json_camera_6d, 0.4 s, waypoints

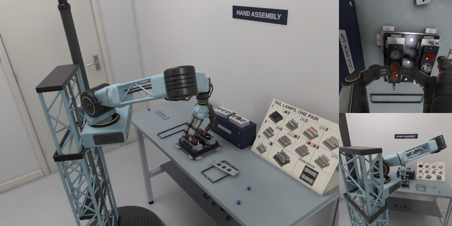R 193 105 1620, 8 89 44, -86 29 -42, 18, tips 0 -23 158, 30 111 168, 0 18 160, -30 111 168. Base. Camera 936, -10 -88 -46
{"arm": {"position": [0.193, 0.105, 1.620], "rotation": [0.505, 0.349, -0.789, -0.859, 0.286, -0.424], "gripper": 0.018, "thumb": [0.000, -0.023, 0.158], "index": [0.030, 0.111, 0.168], "middle": [0.000, 0.018, 0.160], "ring": [-0.030, 0.111, 0.168]}, "base": [0.000, 0.000, 0.000]}

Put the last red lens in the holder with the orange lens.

{"arm": {"position": [0.193, 0.105, 1.620], "rotation": [0.506, 0.348, -0.789, -0.859, 0.291, -0.422], "gripper": 0.015, "thumb": [0.000, -0.022, 0.158], "index": [0.030, 0.111, 0.167], "middle": [0.000, 0.017, 0.159], "ring": [-0.030, 0.110, 0.168]}, "base": [0.000, 0.000, 0.000]}
